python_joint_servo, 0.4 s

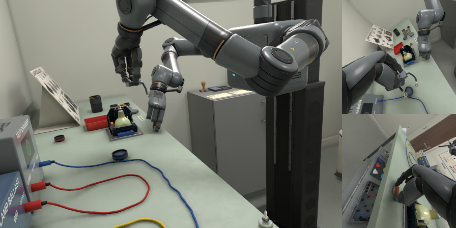R joints 55 86 -78 140 41 -30 16, 479 -113 20, 34 -3 -94, 35 93 10, 12, tips 17 26 124, 25 64 125, 6 45 63, -14 43 56. L joints 67 40 -28 94 91 -93 -19, 585 48 227, 0 1 -100, -17 98 1, 15, tips 17 -31 123, 25 -62 125, 6 -62 124, -14 -43 56. Torso joints 580. Base. Camera 794 788 322, -38 -89 -26, -90 42 -10
right.servo_j([0.962, 1.501, -1.353, 2.440, 0.717, -0.518, 0.275])
right.gripper.move(0.012)
right.move_thumb(0.017, 0.026, 0.124)
right.move_index(0.025, 0.064, 0.125)
right.move_middle(0.006, 0.045, 0.063)
right.move_ring(-0.014, 0.043, 0.056)
left.servo_j([1.166, 0.699, -0.481, 1.642, 1.584, -1.618, -0.337])
left.gripper.move(0.015)
left.move_thumb(0.017, -0.031, 0.123)
left.move_index(0.025, -0.062, 0.125)
left.move_middle(0.006, -0.062, 0.124)
left.move_ring(-0.014, -0.043, 0.056)
torso.move(0.580)
base.move(0.000, 0.000, 0.000)

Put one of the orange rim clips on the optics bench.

right.gripper.move(0.019)
right.move_thumb(0.017, 0.022, 0.124)
right.move_index(0.026, 0.070, 0.125)
right.move_middle(0.006, 0.044, 0.073)
right.move_ring(-0.013, 0.041, 0.063)
left.gripper.move(0.001)
left.move_thumb(0.020, -0.051, 0.116)
left.move_index(0.024, -0.050, 0.121)
left.move_middle(0.006, -0.055, 0.121)
left.move_ring(-0.013, -0.043, 0.056)
